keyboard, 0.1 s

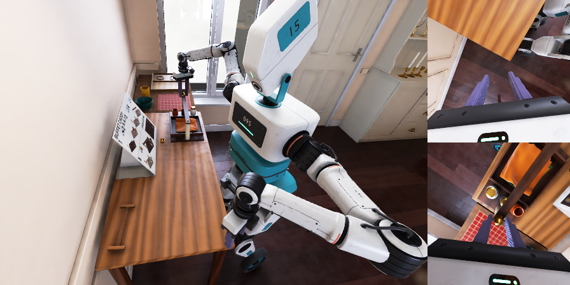R -151 676 1309, 0 100 0, -79 0 -61, 36. L 128 659 315, 0 100 0, 68 0 73, 55. Base. Camera 837, 6 64 77, 100 -9 0

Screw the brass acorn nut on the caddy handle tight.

R> w1
